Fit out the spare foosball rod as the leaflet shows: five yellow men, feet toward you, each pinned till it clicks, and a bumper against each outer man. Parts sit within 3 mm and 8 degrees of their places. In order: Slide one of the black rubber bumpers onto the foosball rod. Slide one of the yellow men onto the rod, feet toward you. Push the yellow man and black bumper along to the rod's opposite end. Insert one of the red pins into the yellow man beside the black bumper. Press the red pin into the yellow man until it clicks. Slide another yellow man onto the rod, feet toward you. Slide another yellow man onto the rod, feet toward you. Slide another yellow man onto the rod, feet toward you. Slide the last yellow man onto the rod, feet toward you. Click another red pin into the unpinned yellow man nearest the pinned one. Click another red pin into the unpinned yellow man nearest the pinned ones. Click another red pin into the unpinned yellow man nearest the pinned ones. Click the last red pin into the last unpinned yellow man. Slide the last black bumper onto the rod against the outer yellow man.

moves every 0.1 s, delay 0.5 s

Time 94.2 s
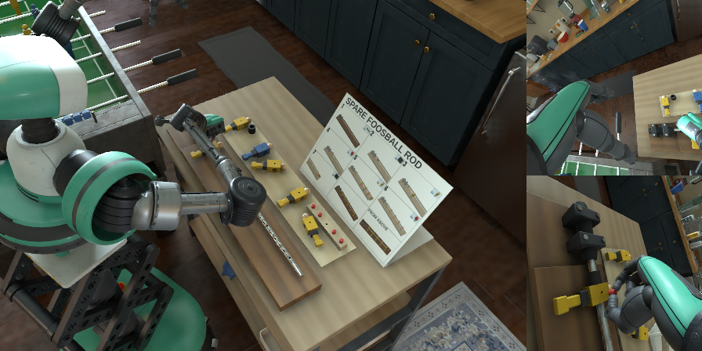C550 R458760501525597494526500597001t518535606i519556607m506545563r490543556l478542551e486716408 L436657520500600500440500420096t515512623i521394624m504394625r487393622l472396602e359664517

R499503500
R499503500
R500503500
R500504500
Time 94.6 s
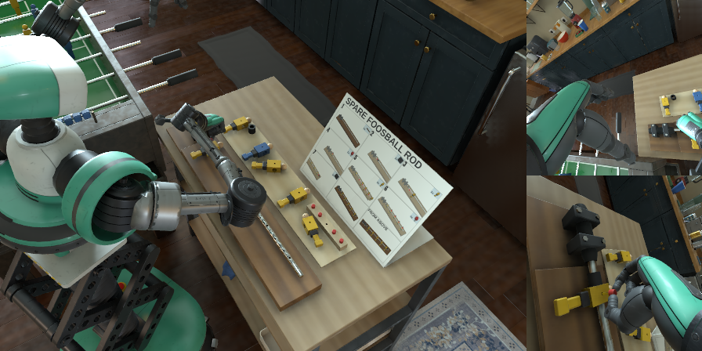C550 R458760501521598495526499597001t518535606i519556607m506545563r490543556l478542551e487717407 L436657520500600500440500420096t515512623i521394624m504394625r487393622l472396602e359664517

R500500500
hold
hold
hold
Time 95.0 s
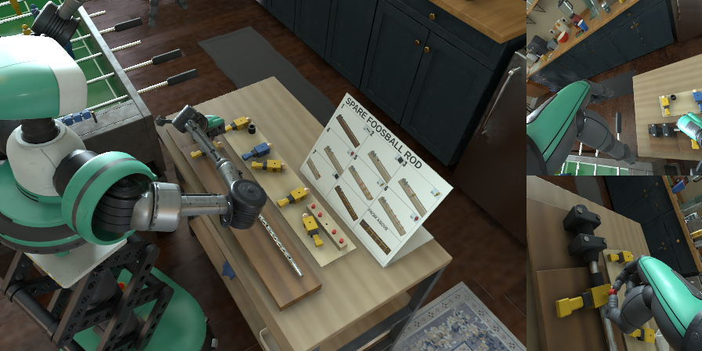C550 R458761501520598496526499596001t518535606i519556607m506545563r490543556l478542551e486717406 L436657519500600500440500420096t515512623i521394624m504394625r487393622l472396602e359664517

hold
hold
R500497500
R499495500
